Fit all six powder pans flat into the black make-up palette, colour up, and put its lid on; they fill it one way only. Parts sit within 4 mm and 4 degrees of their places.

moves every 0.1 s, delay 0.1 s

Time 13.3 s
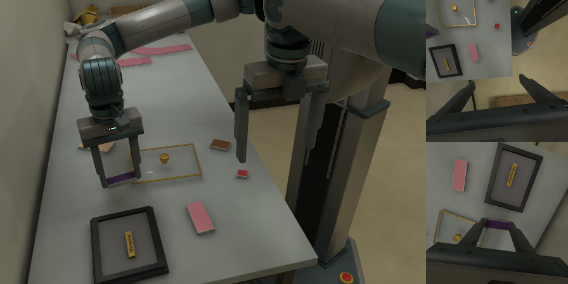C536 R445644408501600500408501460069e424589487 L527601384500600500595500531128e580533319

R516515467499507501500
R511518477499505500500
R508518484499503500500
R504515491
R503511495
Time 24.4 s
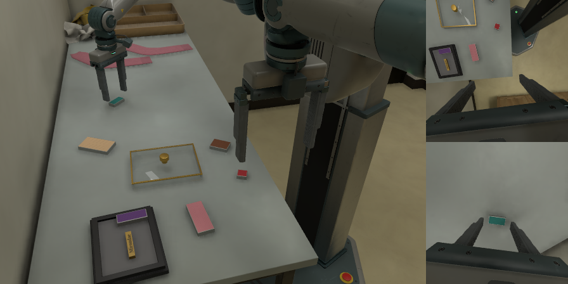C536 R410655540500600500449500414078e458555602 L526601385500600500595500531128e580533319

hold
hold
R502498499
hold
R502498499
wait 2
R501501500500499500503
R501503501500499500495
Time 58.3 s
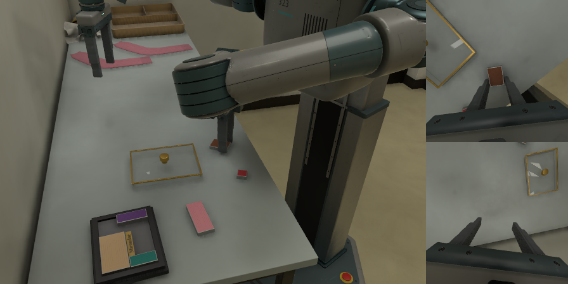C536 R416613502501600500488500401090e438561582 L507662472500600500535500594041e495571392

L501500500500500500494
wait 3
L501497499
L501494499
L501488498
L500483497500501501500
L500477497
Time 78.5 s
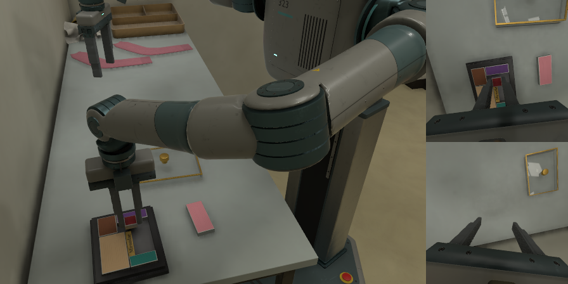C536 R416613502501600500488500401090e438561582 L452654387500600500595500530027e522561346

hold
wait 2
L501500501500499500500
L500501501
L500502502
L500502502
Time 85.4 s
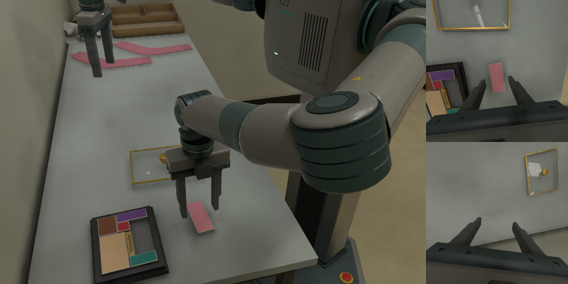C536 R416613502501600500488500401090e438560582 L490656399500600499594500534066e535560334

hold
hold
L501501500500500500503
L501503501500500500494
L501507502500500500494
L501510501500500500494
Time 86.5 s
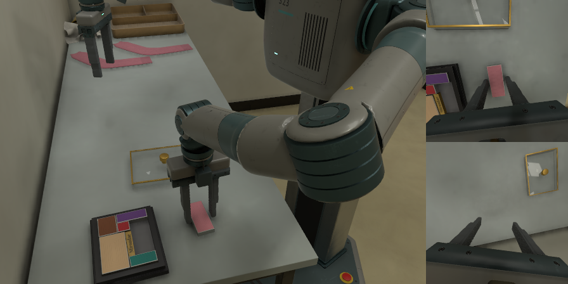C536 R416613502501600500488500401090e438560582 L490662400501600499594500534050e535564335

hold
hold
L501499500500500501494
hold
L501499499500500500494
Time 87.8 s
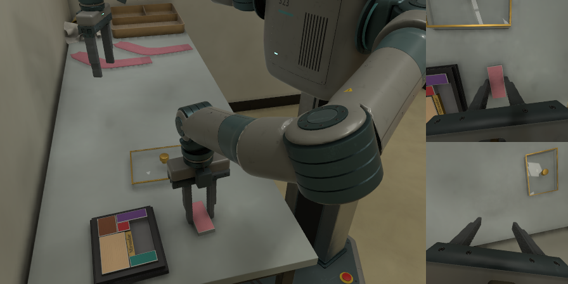C536 R416613502501600500488500401090e438560582 L490662400500600499594500534041e535564335

L500486499
L499481499
L499477499
L496477496
L492479493
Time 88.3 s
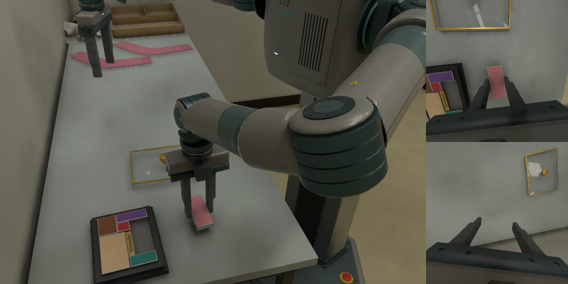C536 R416613502501600500488500401090e438560582 L489655399500600499594500534041e535559334

L487484490
L482488488500501500500e498489501
L479490486
L478490485
L477492484500501501500
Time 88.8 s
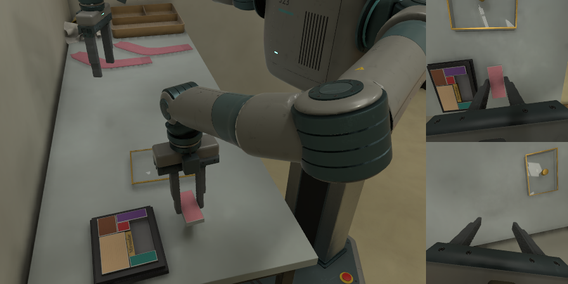C536 R416613502501600500488500401090e439559582 L482649395501600500594500533041e535555335

L477493485
L477496485
L478499486
L477501487500501500500
L476502488
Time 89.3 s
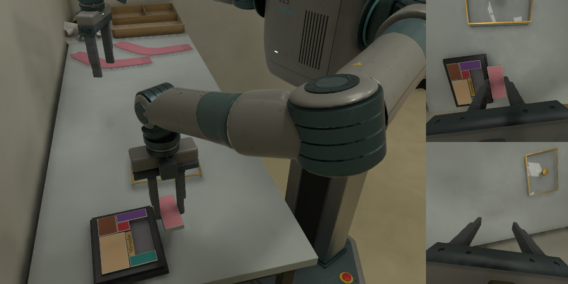C536 R416613502501600500488500401090e439559582 L471648388500600500595500533041e533555336

L475503488
L477504488500501501500
L480506489
L485508491
L492510494
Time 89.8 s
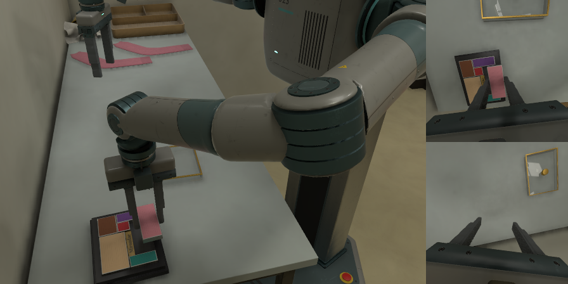C536 R416613502501600500488500401090e439559582 L461650383500600500595500531041e529558339

L497511497
L499509499
L500505500
hold
L501500500
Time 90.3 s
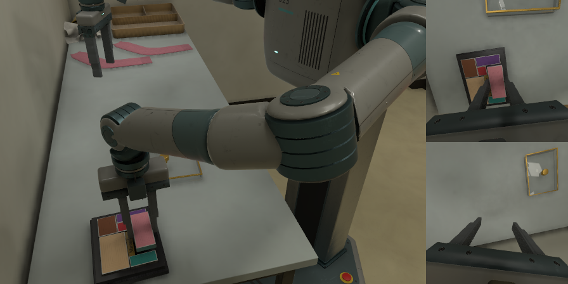C536 R416613502501600500488500401090e439559582 L459654382500600500595500531041e528560340

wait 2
L501500500
L501501500
L501502500
L501503500
L501503500
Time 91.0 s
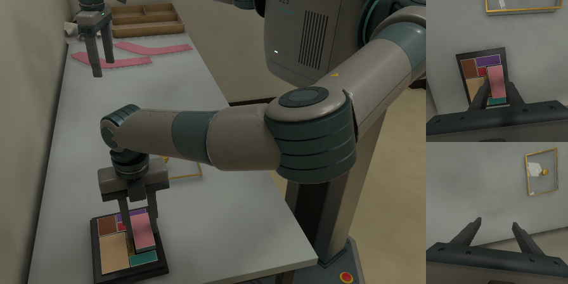C536 R416613502501600500488500401090e439559582 L459655382500600500595500531041e528561340

L501502499
L501501499
L500501499
hold
L500500500500501500500
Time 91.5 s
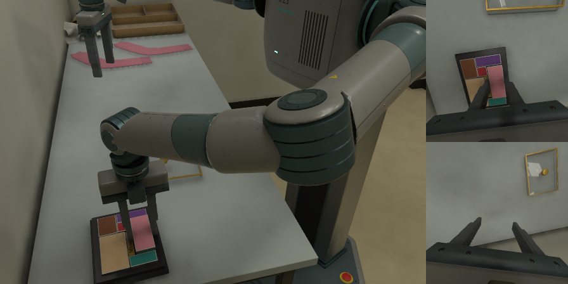C536 R416613502501600500488500401090e439559582 L459656382500600500595500531041e528562340

hold
hold
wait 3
L501500500
hold
L501501500
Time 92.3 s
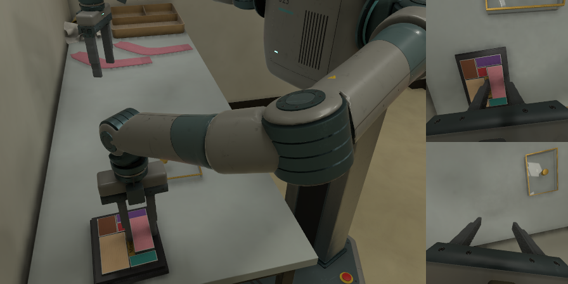C536 R416613502501600500488500401090e439559582 L458657382500600500595500530041e528562340

L501500500
hold
hold
L501499500
hold
hold
L501499500500500500514
L501499500500500500505
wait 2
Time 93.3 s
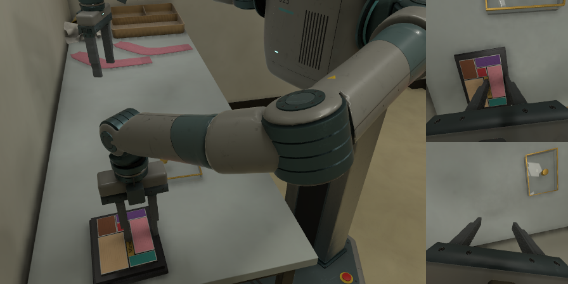C536 R416613502501600500488500401090e439559582 L458657382500600500595500530046e528562341

hold
hold
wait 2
Re498507497 L502496500
L501493499
L501491500
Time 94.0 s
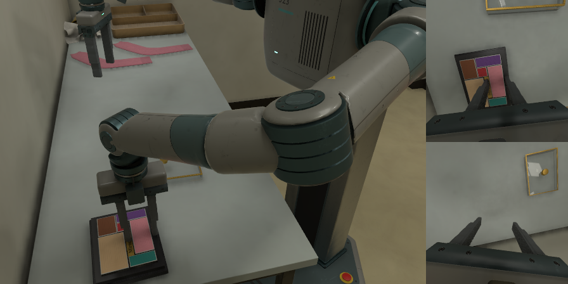C536 R416613502501600500488500401090e438560582 L458656382500600500595500530046e528562340

L501491501
L501488503
L501485504
L501482509
L503482516500500500505
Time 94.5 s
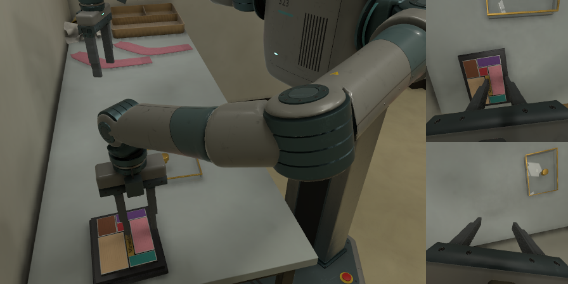C536 R416613502501600500488500401090e438561582 L458651383500600500595500530046e528559340

L504484525500501500500
L504487532500501500497
L504489536500502500500
L505490539
L505490538500502500500
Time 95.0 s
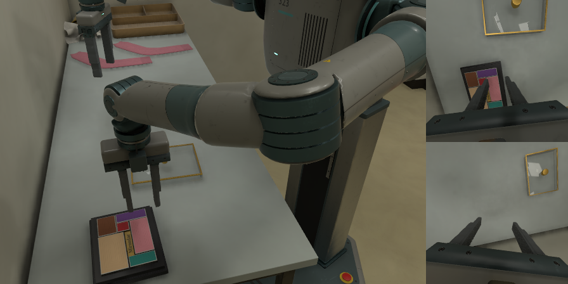C536 R416613502501600500488500401090e438561582 L459645397500600500596500529048e523556345

L505491539
L505491538500502500500
L506491540500502500505
L506494540
L506497541501502500500
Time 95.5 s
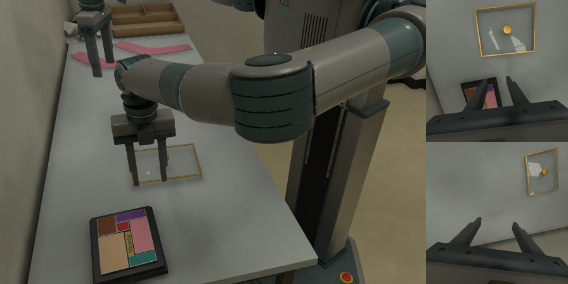C536 R416613502501600500488500401090e438561582 L461642414500600499597500526053e516554352

L505501541
L505503541500502500500
L506504541
L506504541500502500503e482501527
Re499501499 L505503540
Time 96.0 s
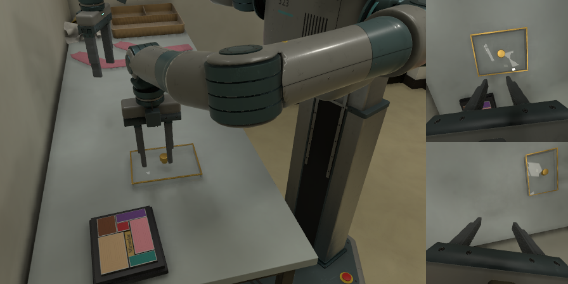C536 R416613502501600500488500401090e438561582 L463643432500600499597500524056e508555363

L504502539501502500496
L504502535
L505507529
L504510520
L502511512
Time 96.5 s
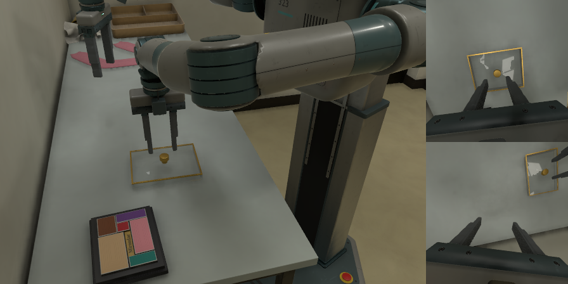C536 R416613502501600500488500401090e438561582 L464646446500600500598500522052e501556373

L501510506
L501507504500501501500
hold
hold
L502499500500500500500
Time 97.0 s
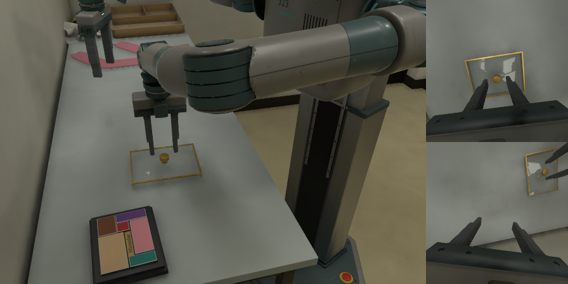C536 R416613502501600500488500401090e438561582 L464649448500600500598500521052e501558375

hold
hold
L500501500500500500503
L500503500500500500492
L500508501
L500512501500500500487
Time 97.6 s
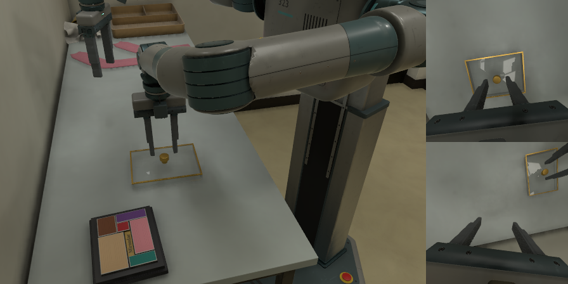C536 R416613502501600500488500401090e438561582 L464650448500600500598500521044e500559375

L500514500
L500514500
L501510499
L502507500
hold
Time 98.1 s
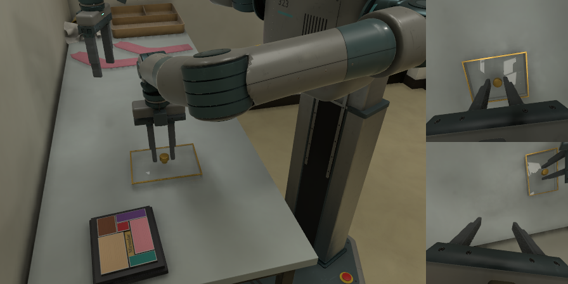C536 R416613502501600500488500401090e438561582 L463656448500600500598500521038e500563376

L502501500500500501503
hold
L501499499500500500495
hold
L501499500500500500460
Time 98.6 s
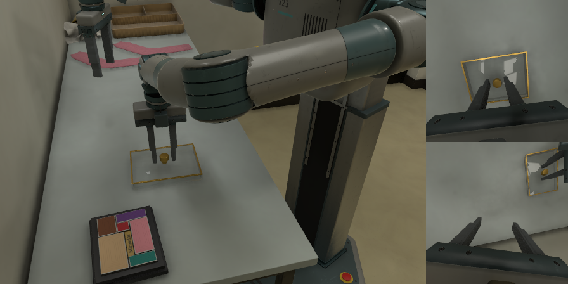C536 R416613502501600500488500401090e438561582 L463656448500600500598500521036e500563376

hold
hold
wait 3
L501496500
L501493499
L501487499500501500500
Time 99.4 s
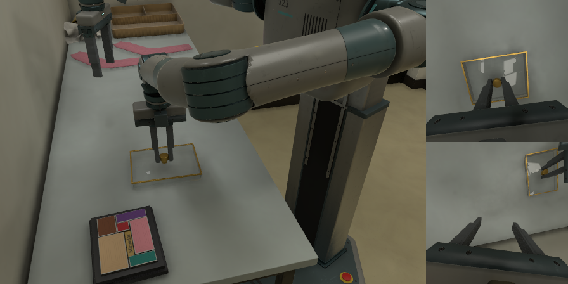C536 R416613502501600500488500401090e438561582 L463655448500600500598500521025e500563376

L501482498
L501476497500502500500
L500473495500504500500
L499476491500506500500
L498482486500509500500
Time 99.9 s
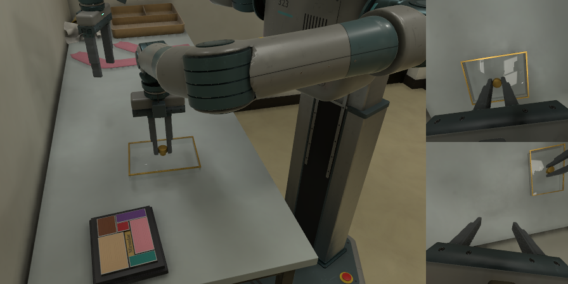C536 R416613502501600500488500401090e438561582 L463647446500600500599500517025e501557374

L497488481500511500500
L497492477500513500500
L497494476500514500500
L497495476500514500500
L497496476500514500500
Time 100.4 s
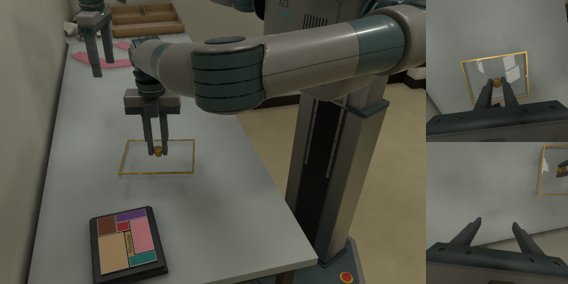C536 R416613501501600500488500401090e438561582 L461643437500600500600500498025e505555367

L497495476500514500500
L497495476500514500500
L496495476500515500500
L496495476500515500500
L496495476500514501500
